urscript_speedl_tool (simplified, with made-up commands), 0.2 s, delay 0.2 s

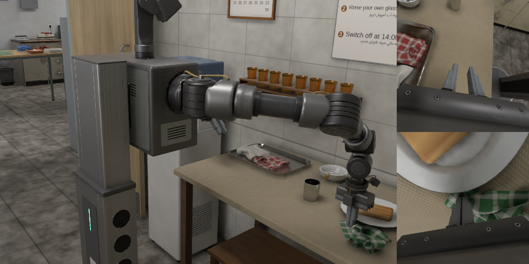R 520 675 1142, 0 100 0, 63 0 -77, 1. L 110 510 1604, 45 71 -55, -78 0 -63, 21. Base. Camera 689, 1 31 95, 100 -2 0

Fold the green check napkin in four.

right: speedl(in_tool([-0.005, -0.005, -0.012, -0.04, -0.01, 0.00]), a=5)
right: rq_move(232)
left: speedl(in_tool([0.000, 0.000, 0.000, 0.00, 0.00, 0.00]), a=5)
left: rq_move(207)
set_base([0.000, 0.000, 0.00])
